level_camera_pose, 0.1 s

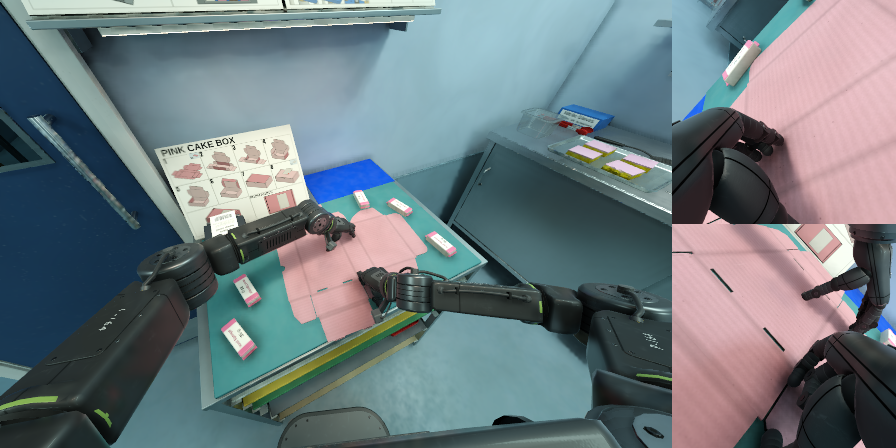R 89 580 297, -3 100 5, -50 -6 86, 25, tips 13 13 91, 14 64 91, 5 36 62, -8 34 55, -18 33 50. L 17 567 467, -4 100 8, -80 2 -60, 81, tips 12 11 103, 18 -89 104, 3 -89 104, -11 -90 102, -24 -88 86. Base. Head -5 46. Camera 1451, 0 72 69, 100 0 0
R522645324497600505450494586025t500500500i500500500m500500500r500500500l500500500 L504642367496600508420502440081t500500500i500500500m500500500r500500500l500500500 B500500500 E500500

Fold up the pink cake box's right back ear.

R522645326497600505450494586025i500501501m500500501 L504645367495600506420499440081t501499500m502498502 E499500
